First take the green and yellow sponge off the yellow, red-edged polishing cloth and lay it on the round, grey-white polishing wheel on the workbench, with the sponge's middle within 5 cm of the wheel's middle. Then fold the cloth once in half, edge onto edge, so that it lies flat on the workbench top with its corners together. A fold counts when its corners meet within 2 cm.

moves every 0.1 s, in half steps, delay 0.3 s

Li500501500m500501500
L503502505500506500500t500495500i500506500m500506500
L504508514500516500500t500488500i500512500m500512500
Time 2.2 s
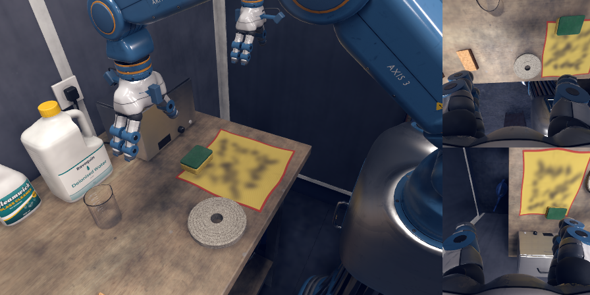C539 R518581466500600500447500415115t500428616i515570617m485570617e591511446 L460583373500600500553500585114t500572616i515429617m485429617e526510337

L507520530500526500500t500488500i500512500m500512500
L510532546500532500500t500490499i500509499m500509499
L513538555500534500500t500498500i500502500m500502500
L514538558500536500500t500489501i500509501m500509501
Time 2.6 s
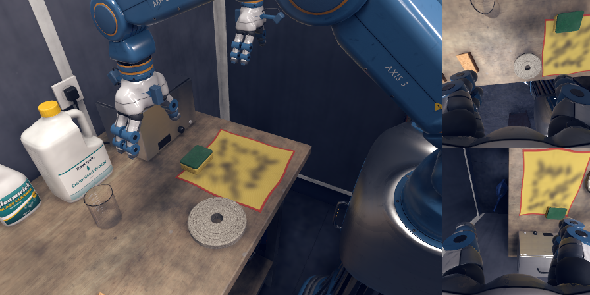C539 R518581466500600500447500415115t500428616i515570617m485570617e591511446 L460585377500600500563500578100t500563617i515439618m485439618e525511338

R503498499 L514540558500536500500t500499500i500501500m500501500
L514540558502536501500t500491500i500507500m500507500
L514540558502536501500t500502499i500498499m500498499
L514540558500536500500
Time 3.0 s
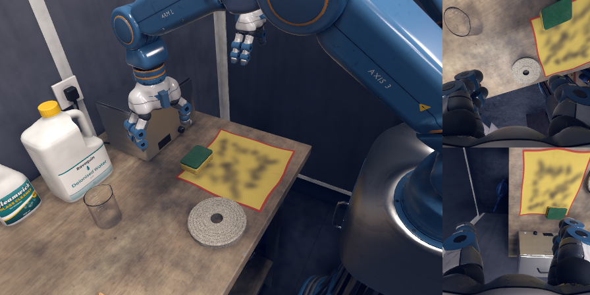C539 R518581466500600500447500415115t500428616i515570617m485570617e591511446 L463594389500600500581500558086t500555617i515446618m485446618e522516345

L514540558500536500500
L514540558500536500500
L513540557499536502500i500499500m500499500
L513540555502536501500
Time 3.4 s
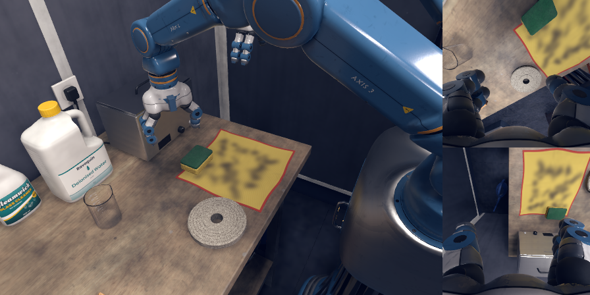C539 R518581466500600500447500415115t500428616i515570617m485570617e591511446 L466603402501600500594500533088t500556616i515445617m485445617e520523353

L513542555502536501500
L512546553500536500500
L513550549500536500500
L513554544502536501500
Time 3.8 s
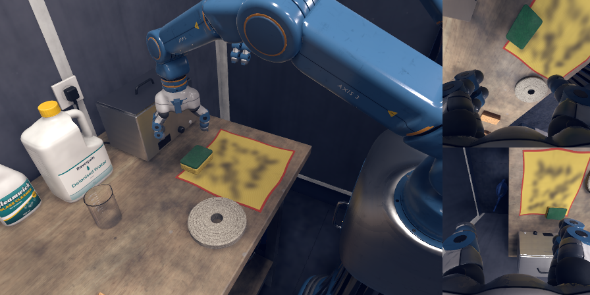C539 R518581466500600500447500415115t500428616i515570617m485570617e591511446 L469612415500600500600500505089t500557616i515444617m485444617e518531361

L510556539502536501500
L508560534500536500500
L506556527499536502500
L506548519502536501500
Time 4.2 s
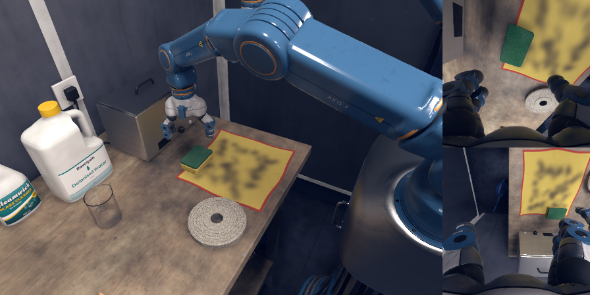C539 R518581466500600500447500415115t500428616i515570617m485570617e591511446 L472625425500600500597500477090t500557616i515444617m485444617e518543369

L504532512502532501500
L503520505500526500500
L501510503500518500500
hold
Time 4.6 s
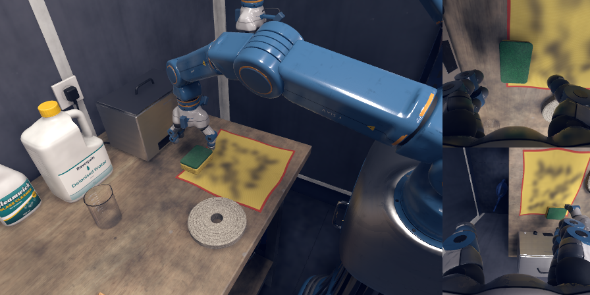C539 R518581466500600500447500415115t500428616i515570617m485570617e591511446 L473635430500600500588500452090t500557616i515444617m485444617e517553373

hold
hold
hold
hold
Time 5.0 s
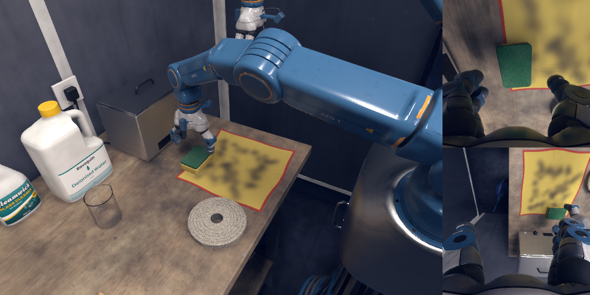C539 R518581466500600500447500415115t500428616i515570617m485570617e591511446 L473637430500600500584500445090t500557616i515444617m485444617e517554374

L503498499
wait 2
L500502500t500499500i500501500m500501500
L500518500500498500500t500497500
L500538500500496500500i500503500m500503500
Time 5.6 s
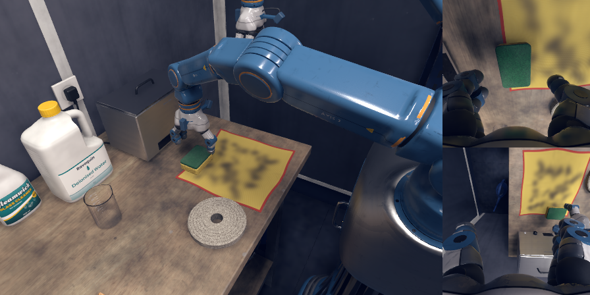C539 R518581466500600500447500415115t500428616i515570617m485570617e591511446 L473636430500600500584500445090t500557616i515444617m485444617e517554373

L500554500500496500500t500498500
L499560502500496500500t500498500i500502500m500502500
L501548503t500494500i500504500m500504500
L502528501t500499500i500501500m500501500
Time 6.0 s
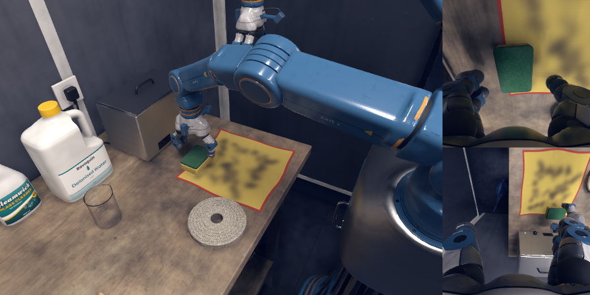C539 R518581466500600500447500415115t500428616i515570617m485570617e591511446 L473644430500600500585500447085t500554616i515446617m485446617e517559375

Lt500495500i500504500m500504500
L501502498t500501500i500501500m500501500
L500500500i500501500m500501500
Lt500497500i500503500m500503500
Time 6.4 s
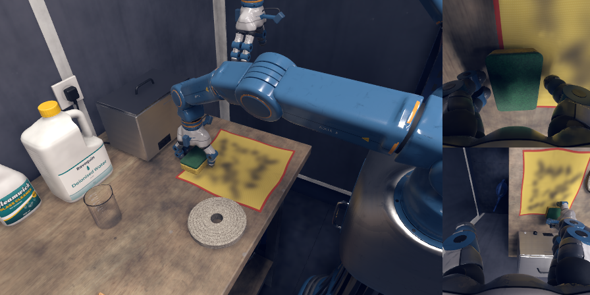C539 R518581466500600500447500415115t500428616i515570617m485570617e591511446 L473651430500600500585499448080t500551616i515448617m485448617e518566376

Lt500491500i500508500m500508500
Lt500488500i500512500m500512500
Lt500488500i500512500m500512500
Lt500492500i500512500m500512500
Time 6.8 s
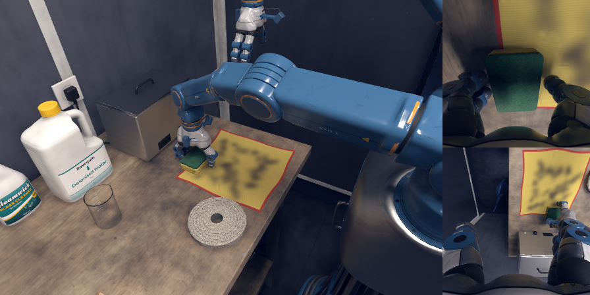C539 R518581466500600500447500415115t500428616i515570617m485570617e591511446 L473652430500600500585500448074t500549616i515451617m485451617e518566376

Lt500497500i500502500m500503500
Lt500492498i500505499m500505499
Lt500488497i500508498m500508498
hold
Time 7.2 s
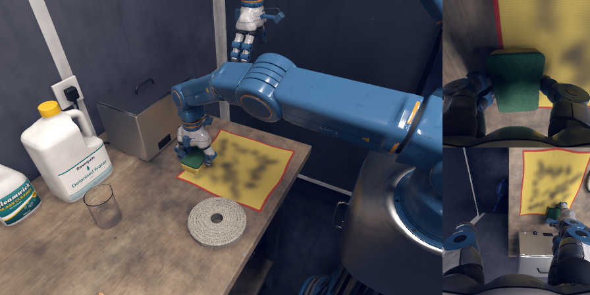C539 R518581466500600500447500415115t500428616i515570617m485570617e591511446 L473652430500600500585500448056t500540616i515461618m485461618e518566376

Li500508499
Lt500492498i500508499m500508499
hold
hold
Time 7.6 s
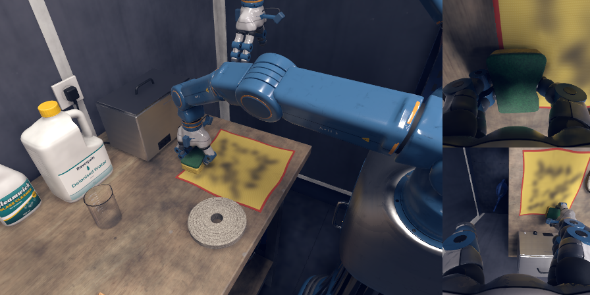C539 R518581466500600500447500415115t500428616i515570617m485570617e591511446 L473651430500600500585500448046t500533615i515465617m485465617e518566376

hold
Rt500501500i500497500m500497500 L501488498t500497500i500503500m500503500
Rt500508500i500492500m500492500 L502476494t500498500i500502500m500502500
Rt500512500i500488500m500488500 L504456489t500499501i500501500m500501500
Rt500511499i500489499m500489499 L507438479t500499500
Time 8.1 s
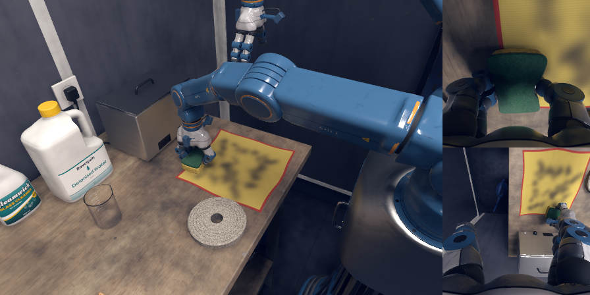C539 R518581466500600500447500415115t500428616i515570617m485570617e591511446 L473651430500600500585500448041t500531615i515467617m485467617e518565376

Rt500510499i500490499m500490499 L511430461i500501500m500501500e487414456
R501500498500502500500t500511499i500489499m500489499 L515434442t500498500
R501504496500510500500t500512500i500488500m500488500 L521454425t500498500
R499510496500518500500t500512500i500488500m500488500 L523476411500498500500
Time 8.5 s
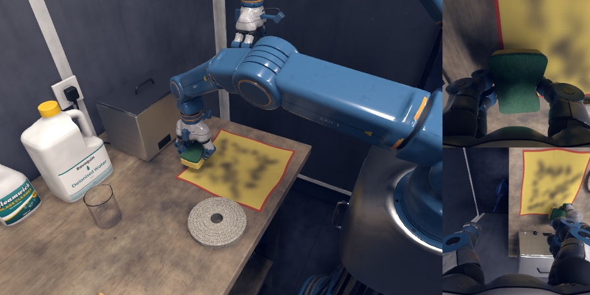C539 R518581466500600500447500415096t500440616i515558618m485558618e591511446 L474641427500600500585500448045t500534616i515466617m485466617e516550370

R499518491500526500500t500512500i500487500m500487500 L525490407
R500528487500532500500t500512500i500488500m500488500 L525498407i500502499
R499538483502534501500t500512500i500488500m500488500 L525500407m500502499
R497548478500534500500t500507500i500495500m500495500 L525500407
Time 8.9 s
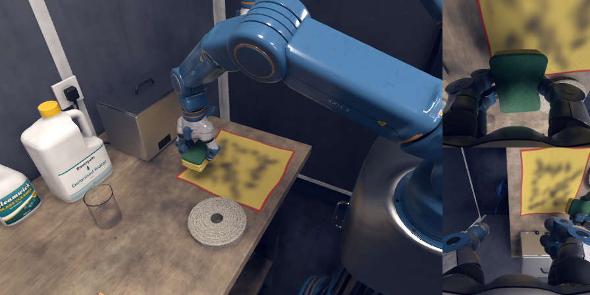C539 R518583465500600499439500421071t500452616i515546617m485546617e590511446 L478632410499600500586501449047t500535617i515465618m485465618e515532356

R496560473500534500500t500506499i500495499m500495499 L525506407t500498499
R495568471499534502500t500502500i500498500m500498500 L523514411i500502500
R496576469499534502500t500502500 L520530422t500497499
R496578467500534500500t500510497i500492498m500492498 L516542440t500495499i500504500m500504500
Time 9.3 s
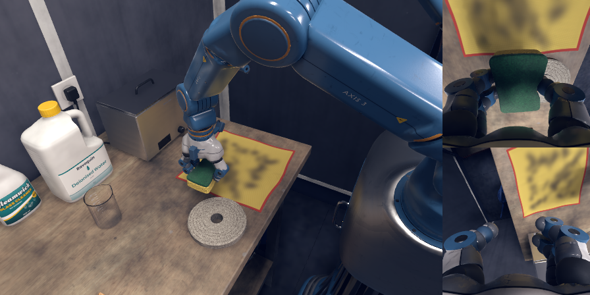C539 R517593461500600500420500440050t500463616i515535617m485535617e587513444 L483632389499600500586501449048t500535617i515465618m485465618e516522343

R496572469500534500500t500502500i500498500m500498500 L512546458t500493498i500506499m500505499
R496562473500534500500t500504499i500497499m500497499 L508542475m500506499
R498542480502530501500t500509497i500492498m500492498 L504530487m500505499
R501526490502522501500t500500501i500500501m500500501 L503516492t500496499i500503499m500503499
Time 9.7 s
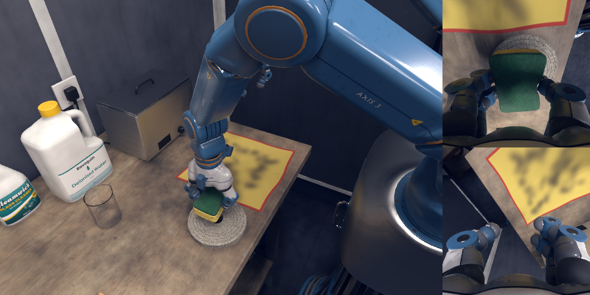C539 R516610454500600499407500463040t500469615i515531617m485531617e581517442 L487640373500600500586500449048t500536616i515464618m485465618e515523338

R502510494499512502500t500504499i500496500m500496500 L501506496
R501502498t500494502i500503501m500503501 Lt500498500
R500498500500500500500 Li500502500m500502500
Ri500503501m500503501 Lt500498500
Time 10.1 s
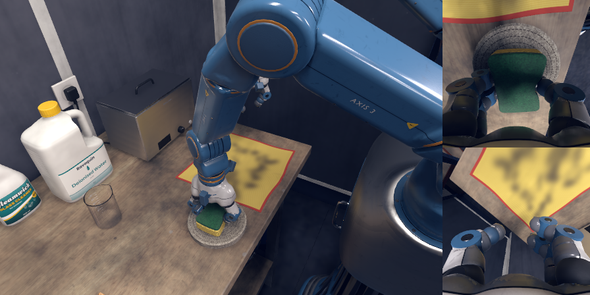C539 R515619450500600500402500482032t500473614i515528616m485528616e577519440 L488646370500600500586500449045t500534616i515466618m485466617e514525339

Lt500498500i500501500m500502500
Lt500502500i500499500m500499500
Lt500508500i500493500m500493500
Lt500512499i500490499m500490499
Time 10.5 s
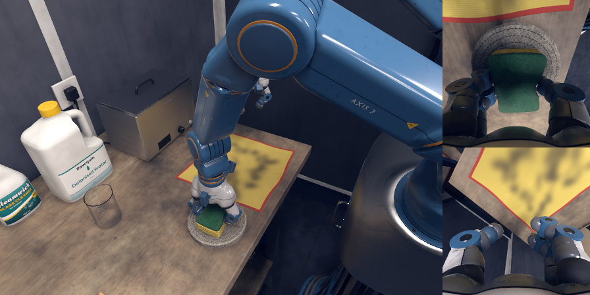C539 R515618450500600500401500483039t500468615i515530617m485530617e577519440 L488646371500600500586500449047t500535616i515465618m485465618e514525339

Lt500511499i500490499m500490499
Lt500509499i500492499m500492499
Lt500504500i500496500m500496500
Lt500501500m500499500
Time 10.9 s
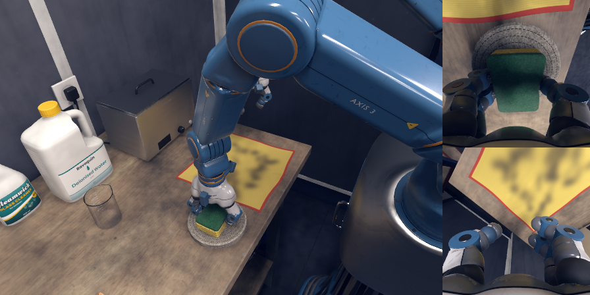C539 R515618450500600500401500483040t500468616i515530617m485530617e577519440 L488646371500600500586500449062t500543616i515458618m485458618e514525339

hold
hold
R502508501500508500500 L501486498
R502520501500516500500 L501468503
R501536498500522500500 L502444520
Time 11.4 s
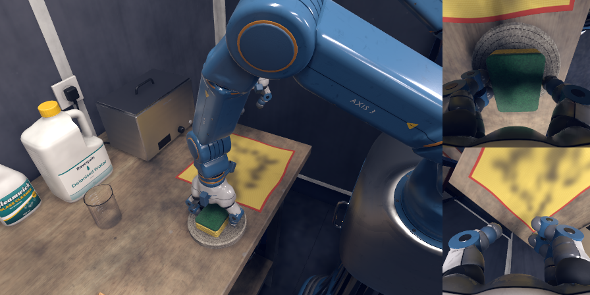C539 R515618450500600500401500483040t500468616i515530617m485530617e577519440 L488646371500600500586500449073t500549616i515453618m485453617e514525339

R501550498500528500500 L501430540
R500556500500530500500 L501450568
R501558503500530500500 L502482587t500497500i500503500m500503500e499514540
R500558500500528500500 L502506596t500491500i500508500m500509500
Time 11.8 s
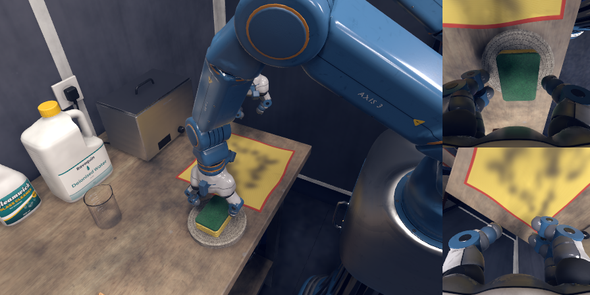C539 R515626450500600500400500500040t500468616i515530617m485530617e574522440 L488635375500600500586500449073t500549616i515453618m485453617e518519338

R500556500502528501500 L501522591t500488500i500512500m500512500
R501552498501530503500 L501542574t500488500i500512500m500512500
R501546498499530502500 L501558553m500508500
R500538500500528500500 L501558530t500497499i500503499m500503499
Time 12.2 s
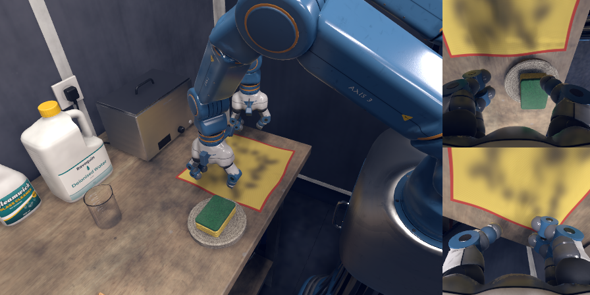C539 R515639450500600500402500522040t500468616i515530617m485530617e568529439 L489635395500600500586500449061t500542616i515458618m485459617e517525349

R500530500500528500500 L501548515t500498500i500502500m500502500
R503518499500524500500 L500532506i500502500
R503510499500518500500 L501520503t500495499i500504499m500504499
R501504498500510500500 Lt500499500i500502500m500501500
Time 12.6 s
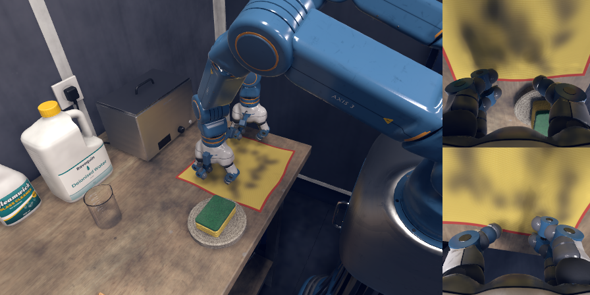C539 R515648450500600500410500544040t500468616i515530617m485530617e564535438 L489647403500600500586500449047t500535615i515465617m485466617e515535358

Lt500497499i500503499m500503499
Lt500499501i500501501m500501501
R502500501 Lt500498500i500502500m500501500
Lt500495499i500504499m500504499
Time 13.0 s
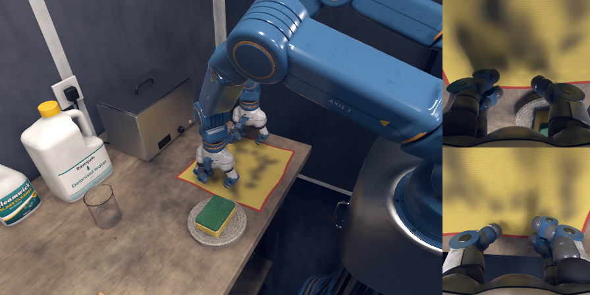C539 R515650450500600500414500551040t500468616i515530617m485530617e563536437 L489650404500600500586500449041t500532615i515468617m485468617e514537359

Lt500500501i500501500m500501500
R500506500 L500506500t500501500
R502518501 L502518501t500502501
R502522501 L502524501
R502518501 L502520501
